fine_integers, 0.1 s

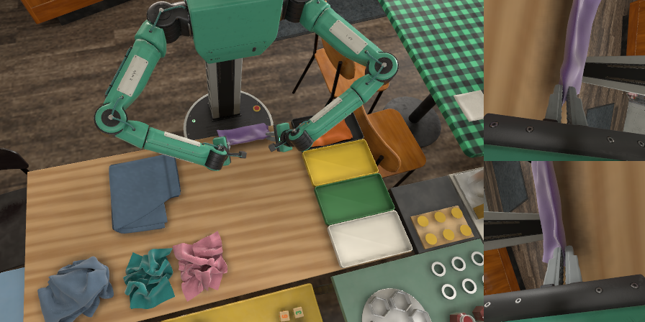R 421 -105 51, -57 34 -75, 80 0 -60, 5. L 419 81 55, -57 -35 -75, -80 1 60, 8. Base. Camera 1034 -239 1293, -39 13 -91, 25 97 3
42095,-10473,5103,-18212,-16229,2732,466,41895,8114,5472,18154,-16213,-2683,788,0,0,0

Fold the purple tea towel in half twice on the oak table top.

43890,-10425,4818,-18219,-16122,2834,461,43767,8140,5117,18129,-16144,-2777,618,-10,2,0
